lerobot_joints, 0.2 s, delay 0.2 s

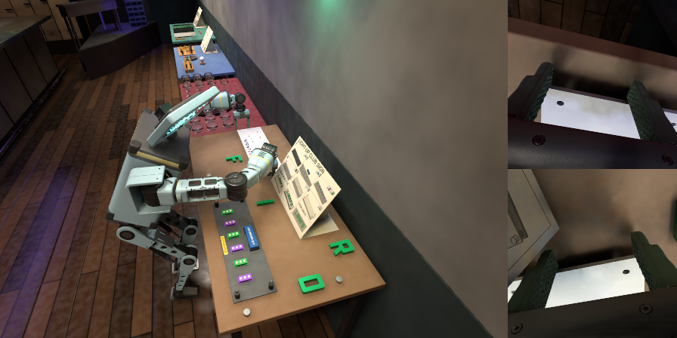R joints 119 8 -91 67 99 -77 -39, 584 30 28, -3 25 -97, -99 -11 0, 74. L joints 112 70 -81 61 101 -91 -92, 519 581 26, 3 -25 -97, 99 13 0, 75. Torso joints 361. Base. Camera 371 -1143 1018, 10 78 -62, 99 -14 -2
{"right_j1.pos": 119.4, "right_j2.pos": 8.2, "right_j3.pos": -90.9, "right_j4.pos": 66.9, "right_j5.pos": 99.0, "right_j6.pos": -77.1, "right_j7.pos": -39.0, "right_grip.pos": 67, "left_j1.pos": 112.3, "left_j2.pos": 69.9, "left_j3.pos": -80.6, "left_j4.pos": 61.0, "left_j5.pos": 101.3, "left_j6.pos": -90.8, "left_j7.pos": -91.7, "left_grip.pos": 68, "t1.pos": 361.3, "forward.pos": 0.0, "left.pos": 0.0, "turn_left.pos": 0.0}

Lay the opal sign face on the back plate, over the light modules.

{"right_j1.pos": 119.0, "right_j2.pos": 6.9, "right_j3.pos": -90.9, "right_j4.pos": 65.9, "right_j5.pos": 98.7, "right_j6.pos": -76.8, "right_j7.pos": -38.7, "right_grip.pos": 67, "left_j1.pos": 111.6, "left_j2.pos": 70.0, "left_j3.pos": -80.4, "left_j4.pos": 62.8, "left_j5.pos": 101.4, "left_j6.pos": -90.0, "left_j7.pos": -90.1, "left_grip.pos": 68, "t1.pos": 361.4, "forward.pos": -0.2, "left.pos": -0.3, "turn_left.pos": 0.0}
